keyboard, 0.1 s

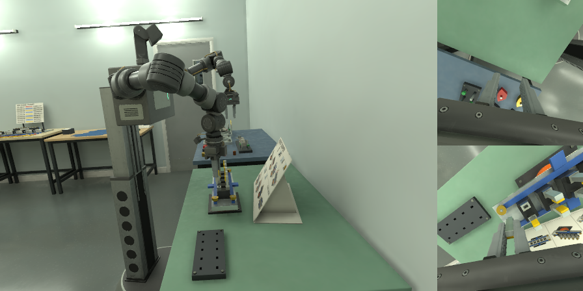R -30 344 970, 0 100 -1, 33 1 94, 13. L 61 190 1558, 0 100 0, -98 0 -20, 36. Base. Camera 552, -1 23 97, 100 6 0

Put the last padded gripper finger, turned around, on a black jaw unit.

R> d2 f4 w10 q5 x13
